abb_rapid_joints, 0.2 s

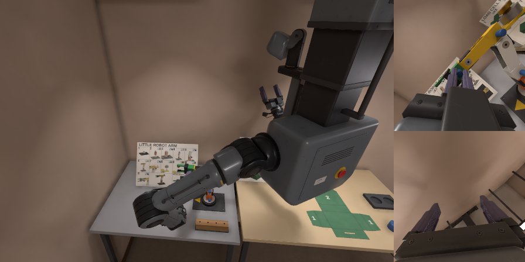R joints 0 -5 3 132 -6 5 -1, 502 -248 661, 68 0 73, 0 100 0, 94. L joints 16 69 -82 98 54 32 2, 418 285 253, 73 -68 11, -28 -44 -86, 14. Torso joints 546. Base. Camera -361 591 1017, 79 -35 -50, -40 -92 1
T_ROB_R: MoveAbsJ [0.3,-5.2,3.5,132.1,-5.9,4.7,-1.4], vmax, fine, tool0;
T_ROB_R: g_MoveTo 94.0;
T_ROB_L: MoveAbsJ [15.5,69.1,-82.2,97.7,53.8,32.4,2.4], vmax, fine, tool0;
T_ROB_L: g_MoveTo 14.4;
Set_torso [545.6];
Set_base [0.0,0.0,0.0];

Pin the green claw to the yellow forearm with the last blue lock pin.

T_ROB_R: MoveAbsJ [0.4,-5.2,3.5,132.0,-5.9,4.7,-1.4], vmax, fine, tool0;
T_ROB_L: MoveAbsJ [16.0,68.7,-81.9,97.5,53.1,31.9,2.3], vmax, fine, tool0;
T_ROB_L: g_MoveTo 0.4;
